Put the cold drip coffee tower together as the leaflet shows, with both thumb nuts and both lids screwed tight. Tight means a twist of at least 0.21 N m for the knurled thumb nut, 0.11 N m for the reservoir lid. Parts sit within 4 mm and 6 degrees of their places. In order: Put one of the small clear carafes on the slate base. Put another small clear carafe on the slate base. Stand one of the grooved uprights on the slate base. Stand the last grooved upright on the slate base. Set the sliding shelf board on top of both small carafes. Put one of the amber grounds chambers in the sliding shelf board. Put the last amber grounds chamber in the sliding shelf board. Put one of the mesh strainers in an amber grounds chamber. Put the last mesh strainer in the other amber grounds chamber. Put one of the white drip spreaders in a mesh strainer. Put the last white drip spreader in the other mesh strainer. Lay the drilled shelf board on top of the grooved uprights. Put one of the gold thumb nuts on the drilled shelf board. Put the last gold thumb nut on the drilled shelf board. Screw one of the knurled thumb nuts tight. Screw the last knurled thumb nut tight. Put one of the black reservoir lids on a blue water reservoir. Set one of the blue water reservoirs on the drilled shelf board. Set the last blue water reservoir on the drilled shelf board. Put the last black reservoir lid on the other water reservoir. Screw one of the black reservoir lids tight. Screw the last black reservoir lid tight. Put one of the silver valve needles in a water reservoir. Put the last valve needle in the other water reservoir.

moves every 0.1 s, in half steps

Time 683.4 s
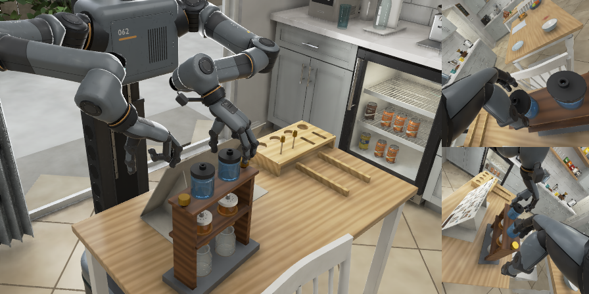C531 R464638462500600500590500543075t517501624i528592625m506592625r487540567e365578487 L509646491500600500408500540073t517498624i528409625m506409625r487460566e534611579

L500500500500488500500
hold
hold
Lt500497500i500502500m500502500
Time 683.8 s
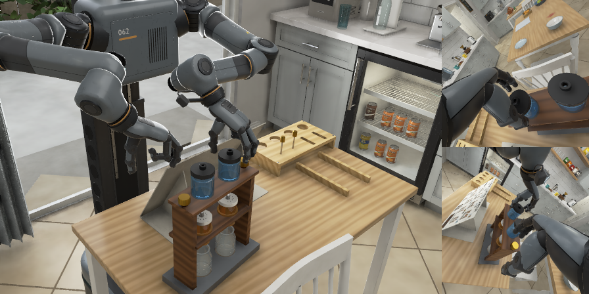C531 R464637462500600500590500543075t517501624i528592625m506592625r487540567e365578487 L510646491499600500408499538072t517498624i528409625m506409625r487460566e533612578

Lt500495500i500505500m500505500
Lt500495500
Lt500495500i500505500m500505500
Lt500495500i500505500m500505500
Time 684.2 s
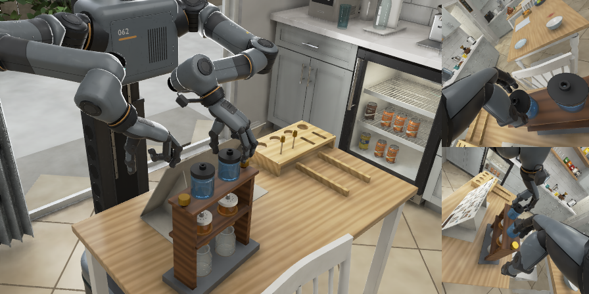C531 R464638462500600500590500543075t517501624i528592625m506592625r487540567e365578487 L510646491499600500408499538061t517492624i527415625m506415625r487460566e533612578

Lt500495500i500505500m500505500
Lt500495500i500505500m500505500
Lt500496500i500505500m500505500
Lt500501500i500505500m500499500
L498504501t500490500m500504499r500500499
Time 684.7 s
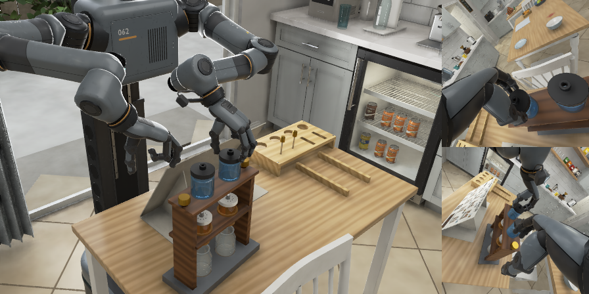C531 R464638462500600500590500543075t517501624i528592625m506592625r487540567e365578487 L510646491499600500408499538054t517490624i527420625m506419625r487460566e534612578

L498508501t501477497i499509499m500510498r500500497
L498510501t502466493i499514498m500515496
L500512500r500500497
Lt503468493i499517497m500517496r500500497
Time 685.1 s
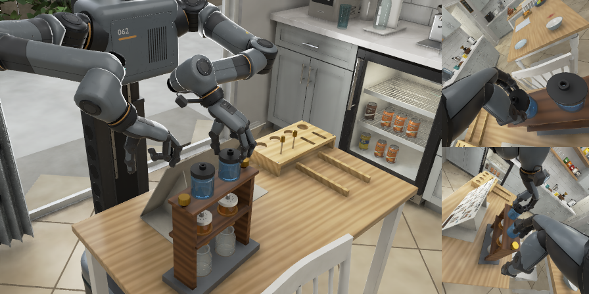C531 R464637462500600500590500543075t517501624i528592625m506592625r487540567e365578487 L509647491500600500408500538051t516487623i527420625m506419624r487460563e533612578

Lr500500497
L503512501503514501500r500500497
L501512502503532501500
L501512502500540500500r500499497
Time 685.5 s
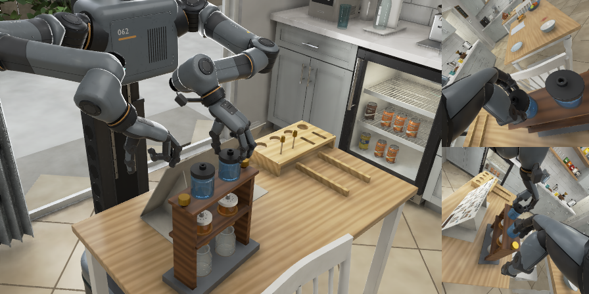C531 R464637462500600500590500543075t517501624i528592625m506592625r487540567e365578487 L509647491500600500412500548050t516487624i526421624m506420624r487460560e535612580

L501512502500542500500
L501512502503542501500
L500512500503542501500r500499499
L500512500501542502500
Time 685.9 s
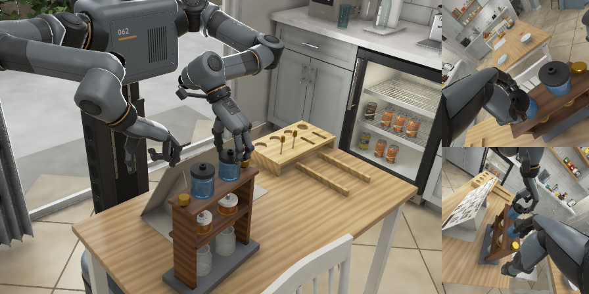C531 R464637462500600500590500543075t517501624i528592625m506592625r487540567e365578487 L509647491500600500431500572050t516487624i526421624m506420624r487459557e540611586

L501512502501542502500
L501512502503542501500
L500512500502542499500
L501514502500542500500
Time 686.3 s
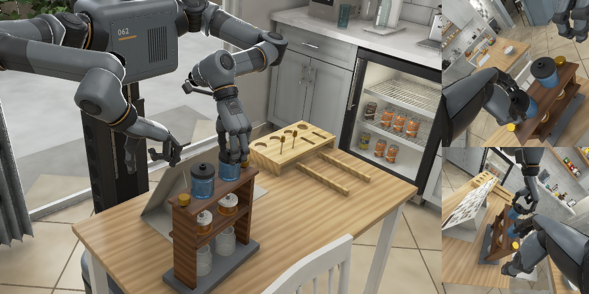C531 R464637462500600500590500543075t517501624i528592625m506592625r487540567e365578487 L509647491500600500456500590050t516488624i526421624m506420624r487458557e543610592

L501512502501542502500
L501512502503542501500
L500514500503542501500t504467492r500499499
L500514500501542502500
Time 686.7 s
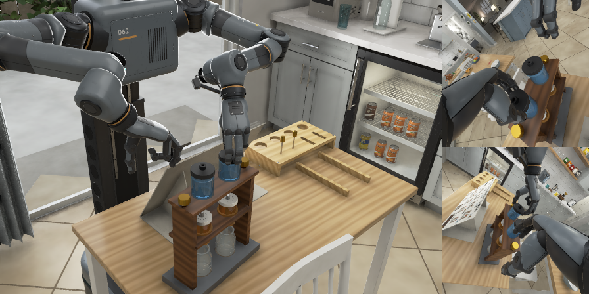C531 R464637462500600500590500543075t517501624i528592625m506592625r487540567e365578487 L509647491501600500486500599050t516488624i526421624m506420624r486458557e545609597

L501512502501542502500
L501512502503542501500
L500514500503542501500
L500512500501542502500
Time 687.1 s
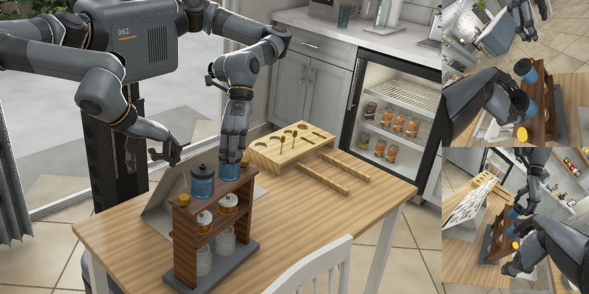C531 R464637462500600500590500543075t517501624i528592625m506592625r487540567e365578487 L509647491500600500517500599050t516488623i526421624m506420624r486457556e547607599

L501512502501542502500
L500512500502542499500
L500512500502542499500
L500512500503542501500
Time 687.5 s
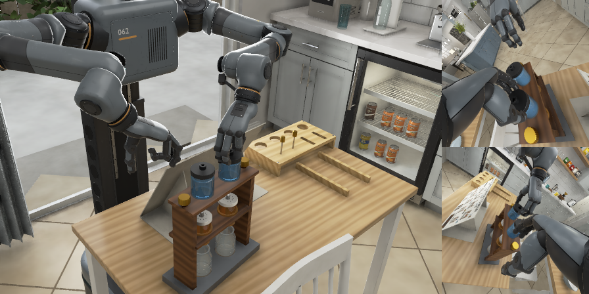C531 R464637462500600500590500543075t517501624i528592625m506592625r487540567e365578487 L510647491501600500546500589050t517488623i526421624m506420624r486457556e546605598

L500512500503540501500
L500512500502540499500
L500512500500542500500
L500512500503544501500
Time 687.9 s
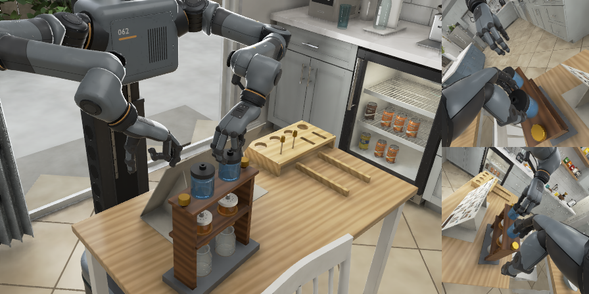C531 R464637462500600500590500543075t517501624i528592625m506592625r487540567e365578487 L510647491501600499570500572050t517488623i526421624m506420624r486457556e545605594

L500512500503542501500
L500512500502542499500
L500512500502542499500
L500512500503542501500
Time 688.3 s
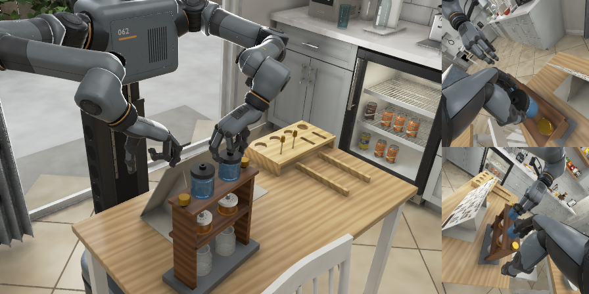C531 R464637462500600500590500543075t517501624i528592625m506592625r487540567e365578487 L510647491501600500588499547050t517488623i526421624m506420624r486457556e542606587

L500512500503542501500
L500512500502542499500
L500512500500542500500
L500512500500542500500
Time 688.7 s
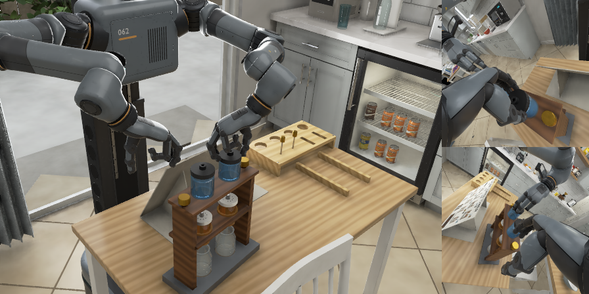C531 R464637462500600500590500543075t517501624i528592625m506592625r487540567e365578487 L510647491500600499598500518050t517488623i526421624m506420624r486457556e537605580

L500512500502542499500
L500510500502542499500
L500510500502542499500
L500512500502542499500
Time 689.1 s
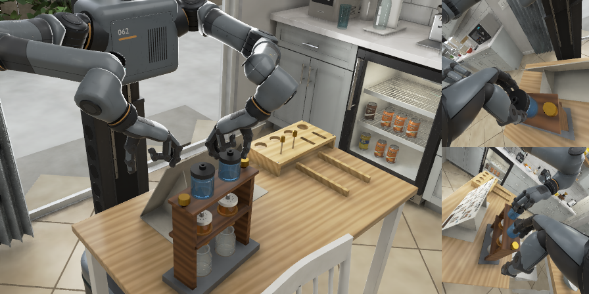C531 R464637462500600500590500543075t517501624i528592625m506592625r487540567e365578487 L510647491500600499599500487050t517488623i526421624m506420624r486457556e531603572

L500512500502542499500
L500510500502542499500
L500510500502542499500
L500510500500528500500
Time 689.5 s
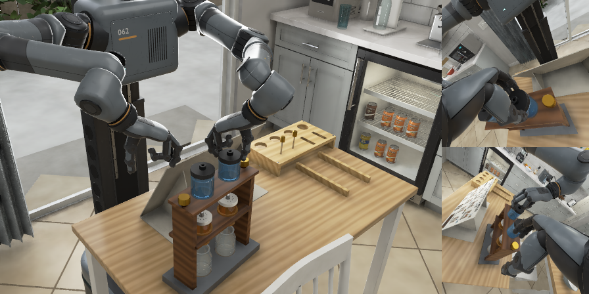C531 R464637462500600500590500543075t517501624i528592625m506592625r487540567e365578487 L510647491500600500591500458050t518488623i526421624m506420624r486457556e523600564

hold
Lt501467493
hold
hold
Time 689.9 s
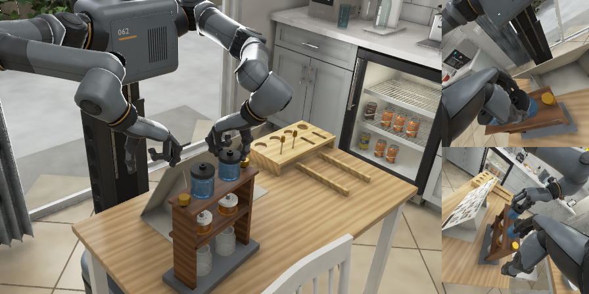C531 R464637462500600500590500543075t517501624i528592625m506592625r487540567e365578487 L510647491500600499589500454050t518488623i526421624m506421624r486457556e522600564

L500512500
L500514500
L500516500
L500516500502502499500
L500516500502504499500
L500518500500508500500
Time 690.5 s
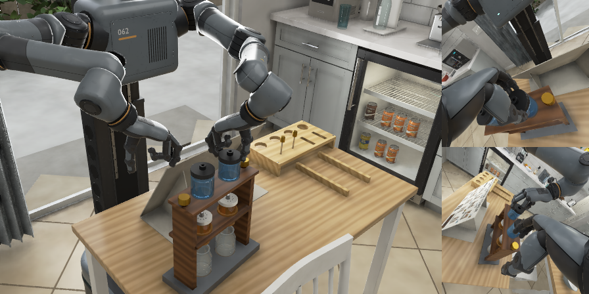C531 R464637462500600500590500543075t517501624i528592625m506592625r487540567e365578487 L510647491501600500589499454050t518488623i526421624m506421624r486457556e521599563

L500518500500510500500
L500516500503510501500
L500516500503512501500
L500518500502512499500
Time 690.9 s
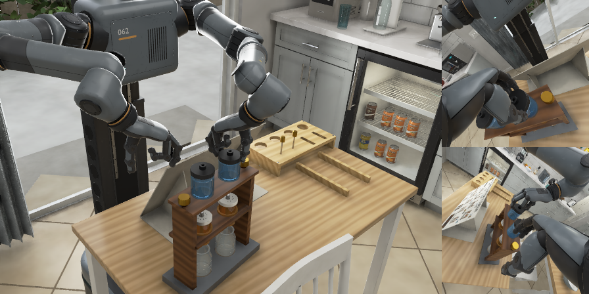C531 R464637462500600500590500543075t517501624i528592625m506592625r487540567e365578487 L510647491500600500585500447050t518488624i526421624m506421624r486457556e519599562

L500518500500510500500
L500516500500510500500
L500516500501508502500
L502516499503506501500
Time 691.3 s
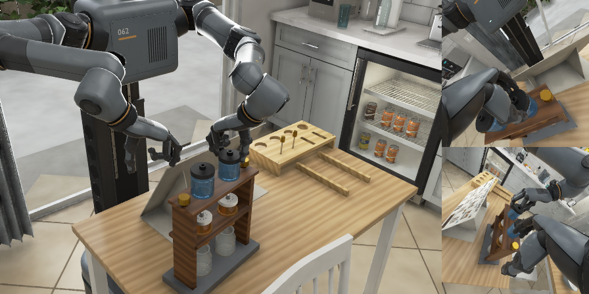C531 R464637462500600500590500543075t517501624i528592625m506592625r487540567e365578487 L510648491500600499582499442050t518488624i526422624m506421624r486457556e518598561

L500518500502504499500
L500518500500504500500
L502516499501504502500t500467493i499515498m500515497
L502516499503506501500
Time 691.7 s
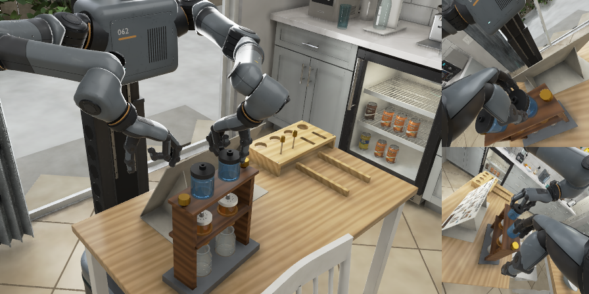C531 R464637462500600500590500543075t517501624i528592625m506592625r487540567e365578487 L510648491500600499580499441050t518488624i526422624m506421624r486457556e517598560

L500518500
L500518500500504500500
L499516498500504500500
L499516498500504500500
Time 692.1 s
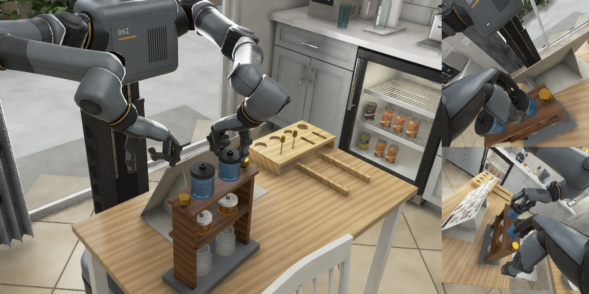C531 R464637462500600500590500543075t517501624i528592625m506592625r487540567e365578486 L510648491500600500579500439050t517488623i526421624m506421624r486457556e516598559

L499516498500504500500
L500518500500504500500
L500516500502508499500
L500516500502510499500
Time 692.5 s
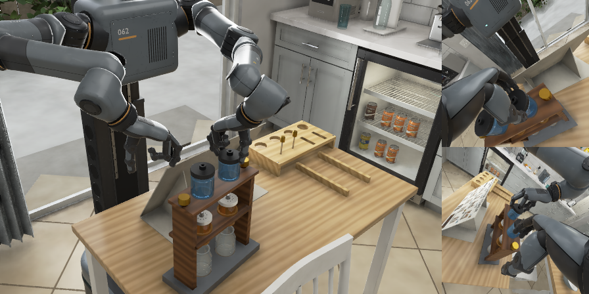C531 R464637462500600500590500543075t517501624i528592625m506592625r487540567e365578487 L510648491500600500577499436050t517488623i526422624m506420624r486457556e515598559

hold
Lt503467493
hold
L499516498
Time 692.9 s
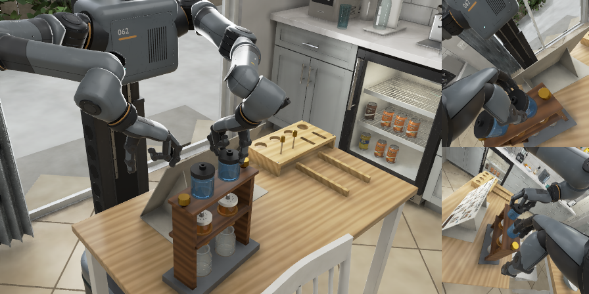C531 R464637462500600500590500543075t517501624i528592625m506592625r487540567e365578487 L510648491501600500575499434050t517488623i526422624m506420624r486457556e515598558

hold
hold
L501502497t502473495i499512498m500513497
Lt500490499i500505499m500505499
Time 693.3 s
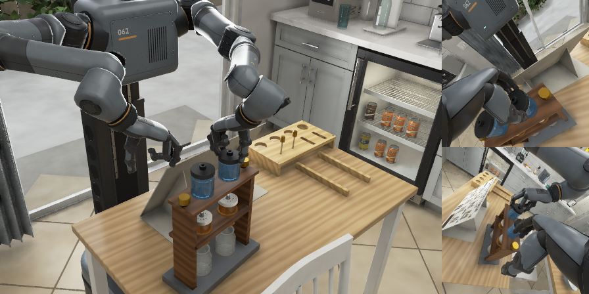C531 R464637462500600500590500543075t517501624i528592625m506592625r487540567e365578487 L510648491501600500575499434051t517488623i526421624m506420624r486457556e514597558

Lt500501500i500499500m500499500
hold
Lt500502500i500499500m500499500
Lt500502500i500498500m500498500
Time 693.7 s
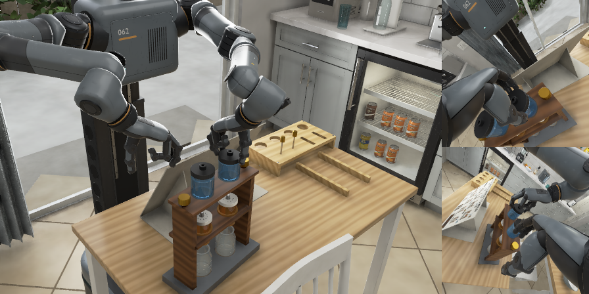C531 R464637462500600500590500543075t517501624i528592625m506592625r487540567e365578487 L510648491501600500575500434056t517491623i527419624m506418624r486457556e514597558

Lt500505500i500495500m500495500r500500501
Lt500509500i501490500m500490500r500501505
Lt500507500r500503506
Lt500503500m500495500r500502507
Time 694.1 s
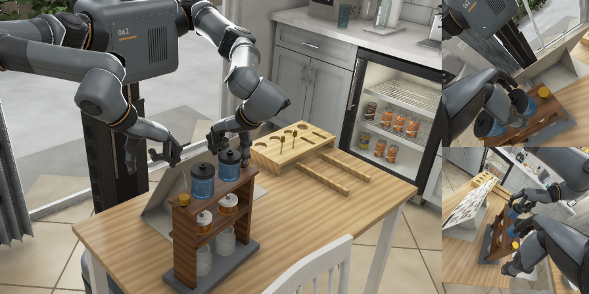C531 R464637462500600500590500543075t517501624i528592625m506592625r487540567e365578487 L510648491501600500575500434073t517499624i528410624m506409624r487459561e514597558

Lm500499500r500501505
Lr500500504
L500500500500498500500
L501498502500490500500
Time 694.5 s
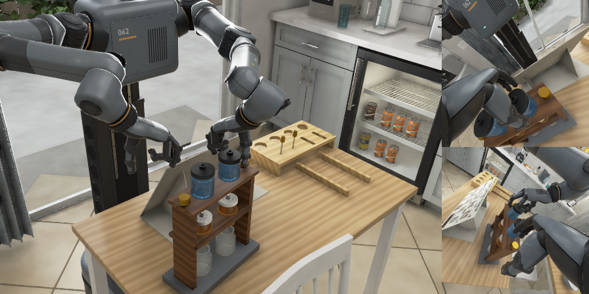C531 R464637462500600500590500543075t517501624i528592625m506592625r487540567e365578487 L510648491501600500576500435073t517498623i528409624m506408624r487460566e514597558

L499496503500478500500r500500501e531494517
L499498503500462500500
L499498503498448501500
L501500502499442503500
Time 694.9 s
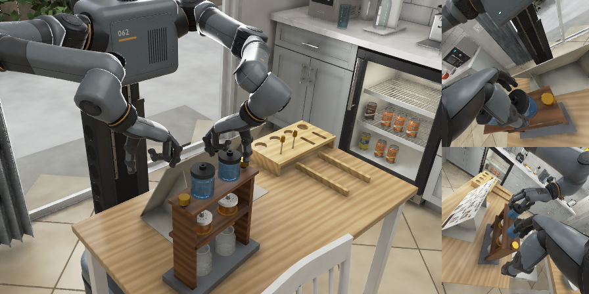C531 R464637462500600500590500543075t517501624i528592625m506592625r487540567e365578487 L510648491501600500592499461073t517498624i528409624m506408624r487460567e523598564

L501500502501440502500
L500500500500440500500
L497500499498440501500
L497500499499440503500
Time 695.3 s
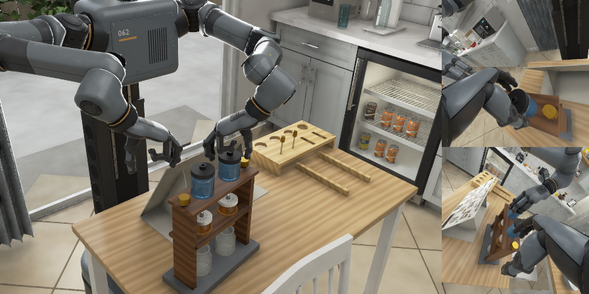C531 R464637462500600500590500543075t517501624i528592625m506592625r487540567e365578487 L510648491501600500600499505073t517498624i528409624m506408624r487460567e534603575

L500500500499440503500
L500500500500440500500
L500500500500440500500
L500500500498440501500
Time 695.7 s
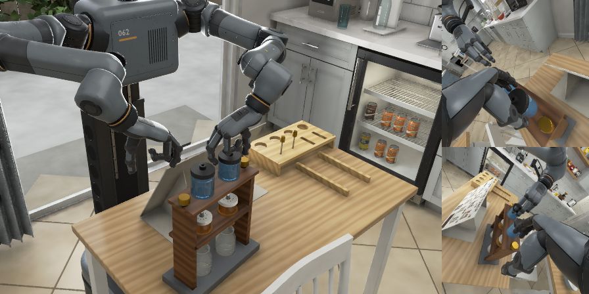C531 R464637462500600500590500543075t517501624i528592625m506592625r487540567e365578487 L510648491501600501588499548073t517498624i528409624m506408624r487460567e541605586

L500500500498440501500
L498500501500440500500
L498500501500442500500
L500500500500440500500
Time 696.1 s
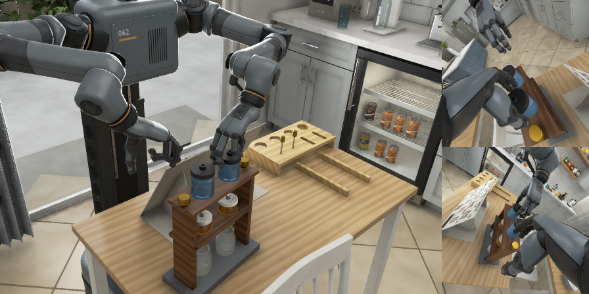C531 R464637462500600500590500543075t517501624i528592625m506592625r487540567e365578487 L510648491501600501558499581073t517498624i528409624m506408624r487460567e546605595

L499500498500440500500
L499500498498440501500
L500500500498440501500
L500500500500440500500
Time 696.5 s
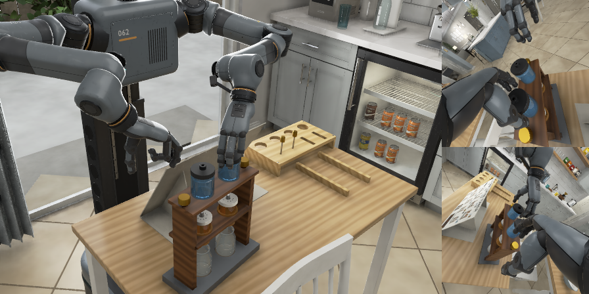C531 R464637462500600500590500543075t517501624i528592625m506592625r487540567e365578487 L510648491500600500517500599073t517498624i528409624m506408624r487460567e547606599

L500500500500440500500
L499500498500440500500
L499500498500440500500e488506479
L499500498500440500500
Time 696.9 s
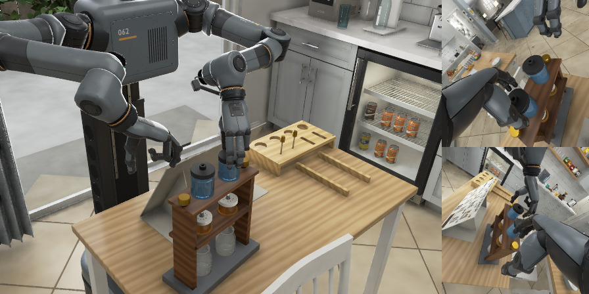C531 R464637462500600500590500543075t517501624i528592625m506592625r487540567e365578487 L510647491500600500472500596073t517498624i528409624m506408624r487460567e545608596

L500500500500440500500
L500504500500440500500
L502500499500440500500e479502459
L502500499502440499500e480490454
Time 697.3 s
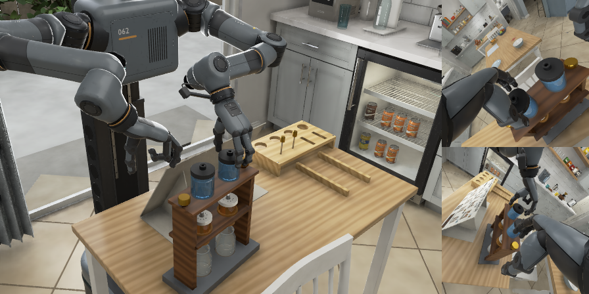C531 R464638462500600500590500543075t517501624i528592625m506592625r487540567e365578486 L510648491499600500433500575073t517498624i528409624m506408624r487460567e541610589

L500500500502440499500
L498498501502440499500
L500498500502444499500
L500500500499464498500
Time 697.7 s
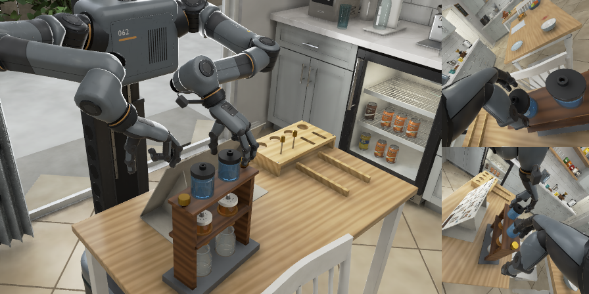C531 R464637462500600500590500543075t517501624i528592625m506592625r487540567e365578487 L509648491499600500409499541073t517498624i528409624m506408624r487460567e535611579

L498500501499486498500
L501500502
hold
Lt500497500i500504500m500503500
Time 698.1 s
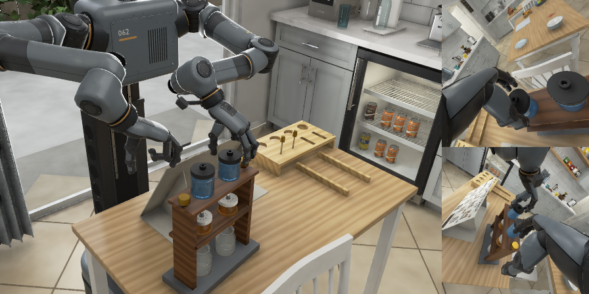C531 R464637462500600500590500543075t517501624i528592625m506592625r487540567e365578487 L510648491500600500408500538073t517498624i528409624m506408624r487460567e534611578

L497496499t500494500i499507500m500505500
L497492499m500505500
Lt500495500i499506500m500505500
Lt500495500i499506500m500505500
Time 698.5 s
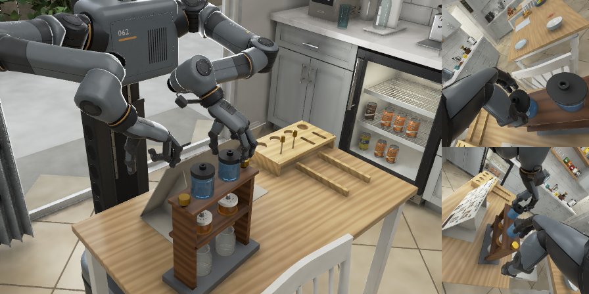C531 R464638462500600500590500543075t517501624i528592625m506592625r487540567e365578487 L509647491500600500408500538059t517492624i527417624m506415624r487460567e534611578

Lt500495500i499506500m500505500
Lt500495500i499505500m500505500
Lt500501500i500500501m500505500
Li500499500m500505500
Lt500494500i500503500m500501500
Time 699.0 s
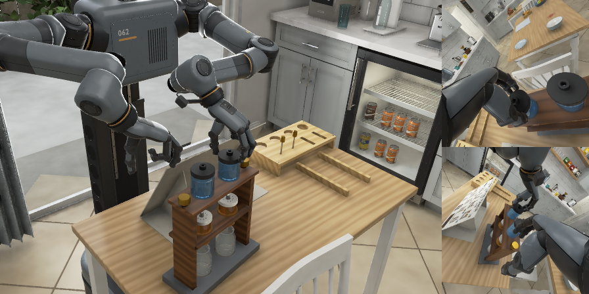C531 R464638462500600500590500543075t517501624i528592625m506592625r487540567e365578487 L509647491500600500408500538055t517492624i527419625m506421624r487460567e534611578

Lt501480498i499509499m500506499r500500498
Lt502469495i499514498m500511497r500500497
L500504500t502467493i499516497m500514496
L500510500501502502500t503467493i499518497m500516496r500500497
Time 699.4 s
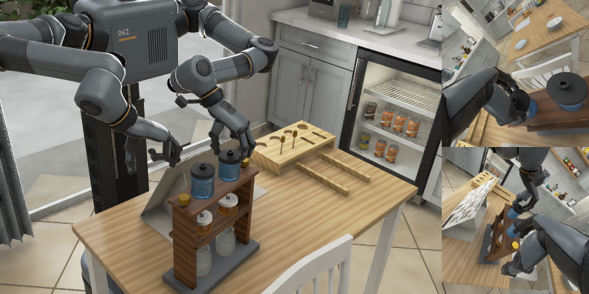C531 R464637462500600500590500543075t517501624i528592625m506592625r487540567e365578487 L509647491500600500408500539050t516488623i527421624m506420624r487460564e534611578

L500514500501516502500r500500497
L500514500500532500500r500500497
L500514500502540499500r500500497
L500516500502542499500
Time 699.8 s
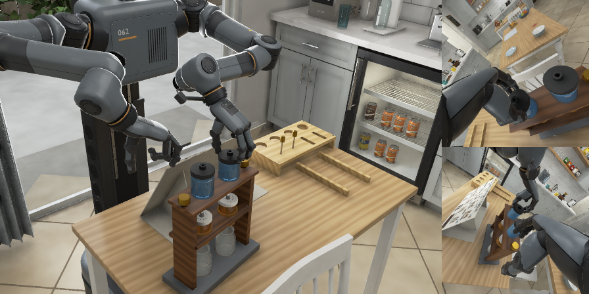C531 R464637462500600500590500543075t517501624i528592625m506592625r487540567e365578487 L509647491500600500419500558050t517487623i527421625m506421624r487459560e537610582

L500514500500534500500r500499497
L500514500501522502500
L500516500503516501500
L500516500502516499500r500499499
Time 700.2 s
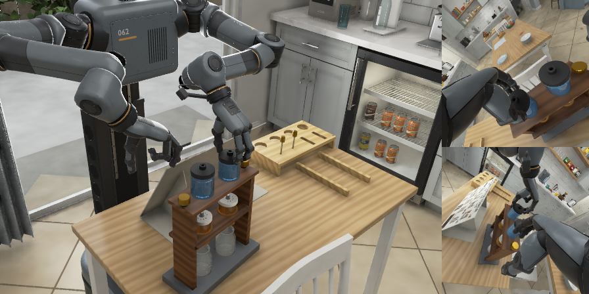C531 R464637462500600500590500543075t517501624i528592625m506592625r487540567e365578487 L509647491500600500429500570050t517488624i526421624m506421624r487458558e540610585

L500514500500516500500
L500514500500514500500
L500514500502514499500
L500516500503516501500
